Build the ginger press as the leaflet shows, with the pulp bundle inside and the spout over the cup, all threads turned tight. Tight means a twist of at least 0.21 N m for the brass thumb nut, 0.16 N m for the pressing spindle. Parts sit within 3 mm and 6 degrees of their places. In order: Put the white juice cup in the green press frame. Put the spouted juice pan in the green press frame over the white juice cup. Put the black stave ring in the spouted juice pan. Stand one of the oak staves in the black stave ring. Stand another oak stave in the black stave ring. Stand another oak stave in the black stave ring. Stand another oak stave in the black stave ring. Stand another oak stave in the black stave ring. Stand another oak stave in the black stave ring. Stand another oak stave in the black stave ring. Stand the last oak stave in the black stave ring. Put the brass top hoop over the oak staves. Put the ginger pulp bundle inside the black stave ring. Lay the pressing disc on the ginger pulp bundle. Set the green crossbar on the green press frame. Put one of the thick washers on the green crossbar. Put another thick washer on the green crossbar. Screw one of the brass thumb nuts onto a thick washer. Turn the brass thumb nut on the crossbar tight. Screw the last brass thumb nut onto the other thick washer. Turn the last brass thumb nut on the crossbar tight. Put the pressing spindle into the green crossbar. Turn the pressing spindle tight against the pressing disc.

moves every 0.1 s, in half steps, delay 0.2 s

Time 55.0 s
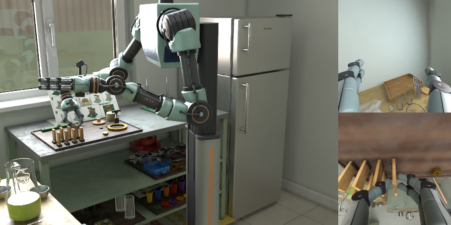C515 R376640726534582454580500560011t500485645i512514646m488513647e433572746 L395555564404491474473518595126t500575645i512426647m488426647e524589593

Rt500499500m500497500
Rt500501499i500501500m500498499
Rt500509496i500495498m500493497
Rt500518492i500490495m500488494
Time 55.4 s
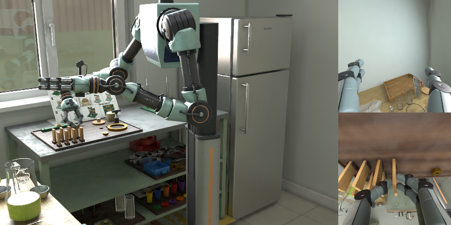C515 R376640726534582454580500560006t500488646i512511647m488510647e433572746 L395555564404492474473518595126t500575645i512426647m488426647e524589593

Rt500522489i500485493m500484492
Rt500520490
R503490500m500483492
R503478500
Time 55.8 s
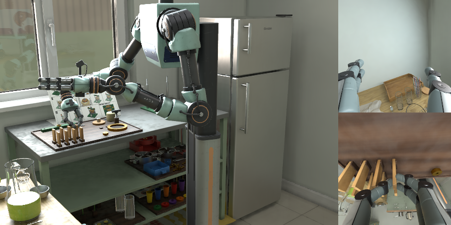C515 R376641726534582454580500560002t500490645i512510646m488509647e433572746 L395555564404492474473518595126t500575645i512426647m488426647e524590593

R504464501500498503500
R503452503498494506500
R501448508497482513500
R494452516493468523500
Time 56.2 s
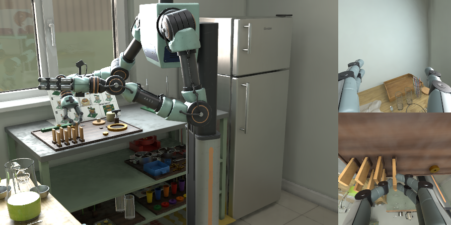C515 R377636726533583455580501561002t500490645i512510646m488509647e435572748 L395555564404491474473518595126t500575645i512426647m488426647e524590593

R490460521493452536500
R487468525491440545500
R482472527493430552500
R481478526495424553500
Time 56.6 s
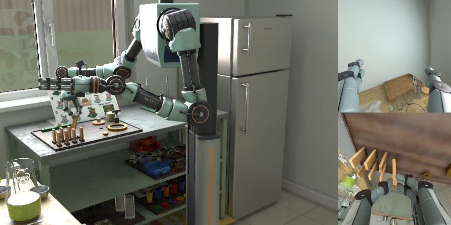C515 R375628729529586458564515575002t500490645i512510646m488509647e437570754 L395555564404491474473518595126t500575645i512426647m488426647e524589593

R478480523497420553500
R476484522500418550500
R475486521504418548500
R475488521507418548500
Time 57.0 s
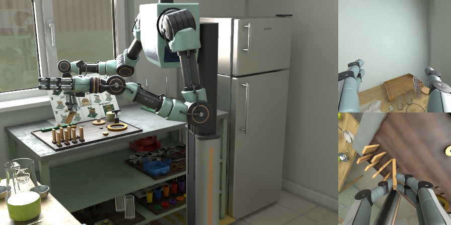C515 R370623735514594468501532595002t500490645i512510646m488509647e440568760 L395555564404491474473518595126t500575645i512426647m488426647e524590593

R477488518509422545500
R481488516512428539500
R483490514513438532500
R487492510512452523500
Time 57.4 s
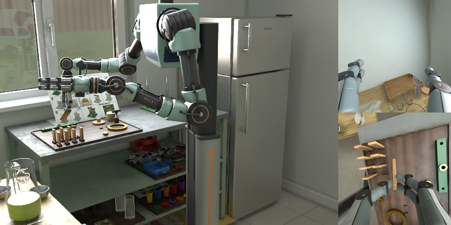C515 R364621739499597477441518579002t500490645i512510646m488509647e443566764 L395555564404491474473518595126t500575645i512426647m488426647e524590593

R490494505507468514500
R497496503504484508500
hold
R504498498500500500500
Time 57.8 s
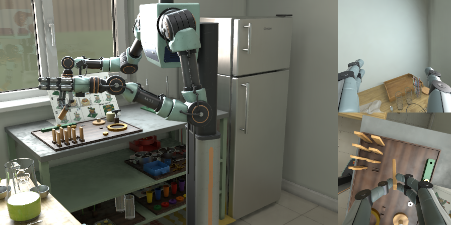C515 R361620742491598482418503558002t500490645i512510646m488509647e444565765 L395555564404492474473518595126t500575645i512426647m488426647e524590593

hold
hold
B499499497
B494495489
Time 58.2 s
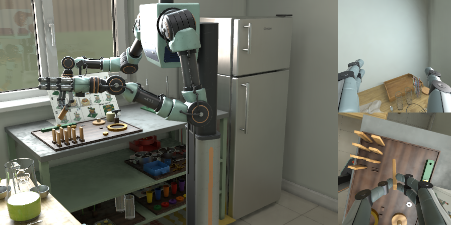C515 R361620742491598482418503557002t500490645i512510646m488509647e445565766 L395555564404491474473518595126t500575645i512426647m488426647e524590593

B487489476
B479482463
B472476451
B467472441
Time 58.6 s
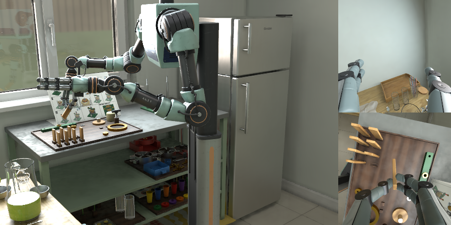C515 R366620750490598483421503561002t500490645i512510646m488509647e450565770 L393556571403492479477517596126t500575645i512426647m488426647e524589595

B462469432
B457467425
B455465421
B454465419
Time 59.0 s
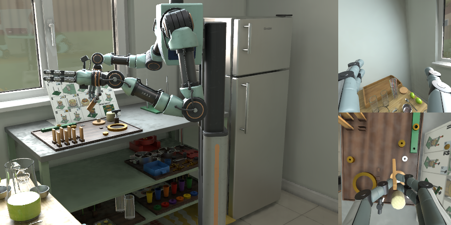C515 R395620790487598485433503574002t500490645i512510646m488509647e478565793 L390555610400492496494518598126t500575645i512426647m488426647e523589608

B454464419
B456466422
B458467425
B462470432
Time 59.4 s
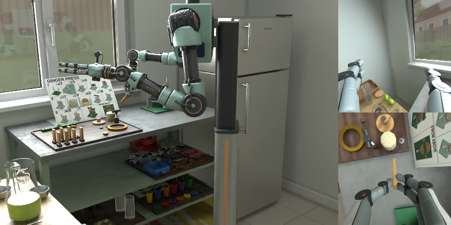C515 R442620831484598488451503587002t500490645i512510646m488509647e522565814 L396555657402491518517518597126t500575645i512426647m488426647e525589625

B468474443
B473478451
B480483463
B488489477
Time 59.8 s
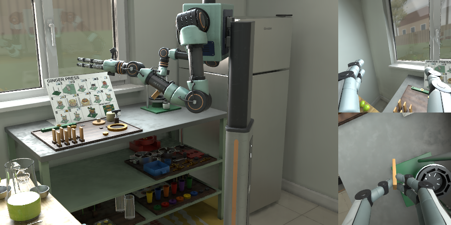C515 R486620856482598491468503595002t500490645i512510646m488509647e563565825 L409555693407491536534518592126t500575645i512426647m488426647e529589638

B495495490
R497498497501500498500
hold
hold
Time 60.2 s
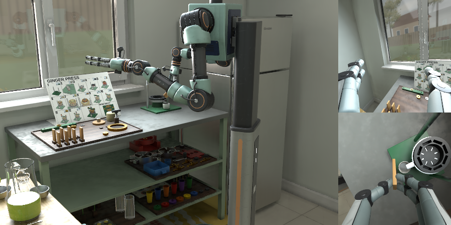C515 R501620862481598492474503596002t500490645i512510646m488509647e580565827 L414555704409491541540518590126t500575645i512426647m488426647e531589643

hold
hold
hold
hold
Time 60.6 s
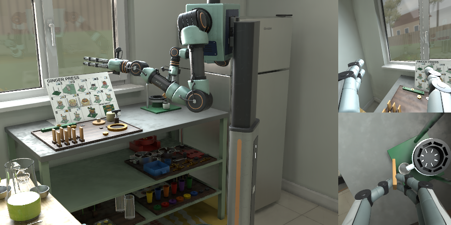C515 R499620862482598492473502596002t500490645i512510646m488509647e579565827 L413555703409492541540518590126t500575645i512426647m488426647e531590644

hold
hold
hold
R497494510510478503500
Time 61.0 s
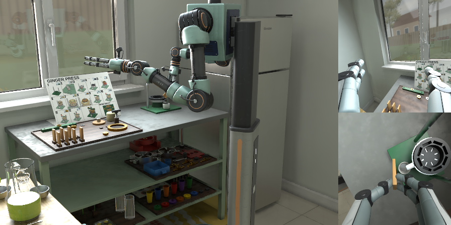C515 R500620862482598492473503596002t500490645i512510646m488509647e580565827 L413555703409492541540518590126t500575645i512426647m488426647e531590644

R492492525523452507500
R486490535533434510500
R482490540539424509500
R481490544543418505500
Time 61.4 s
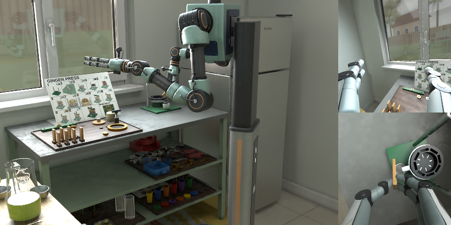C515 R499620865481598497459495591002t500490645i512510646m488509647e579565827 L413555703409491541540518590126t500575645i512426647m488426647e531590644

R481490544546420502500
R481490544548420499500
R484490544549422494500
R483492545550422490500
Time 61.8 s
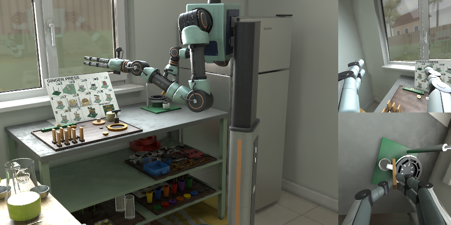C515 R494618876473595515415469543002t500490645i512510646m488509647e579565827 L413555703409492541540518590126t500575645i512426647m488426647e531590644

R483494545553422487500
R481498544553424484500
R484500541551430483500
R486504532544442485500
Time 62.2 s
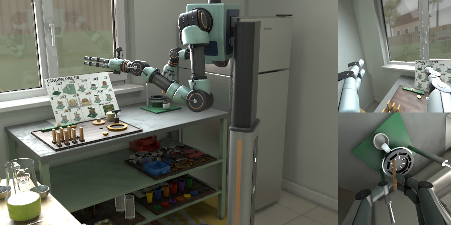C515 R490617886467589531406472481002t500490645i512510646m488509647e577566826 L413555703409492541540518590126t500575645i512426647m488426647e531590644

R491510523536456486500
R494516513523472488500
R498514506512484495500
R499510502
